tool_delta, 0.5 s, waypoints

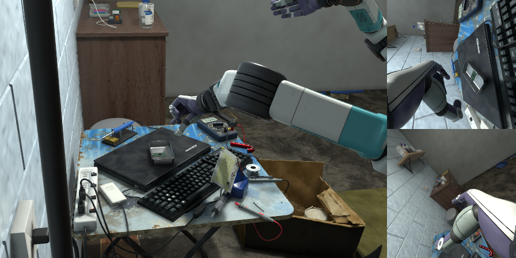R 251 204 1316, -95 32 6, 12 16 98, 93, tips 15 -10 122, 21 103 119, 4 105 123, -13 105 119, -28 101 98. L -40 551 1160, -69 72 -11, 16 0 -99, 35, tips 15 -11 112, 15 -85 114, 6 -36 86, -8 -31 78, -18 -32 69. Camera 1256, 1 43 90, 100 -3 0

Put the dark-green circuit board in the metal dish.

R500501500500500500500 L504510493499501499499t500500500i500500500m500501500r500500500l500500500
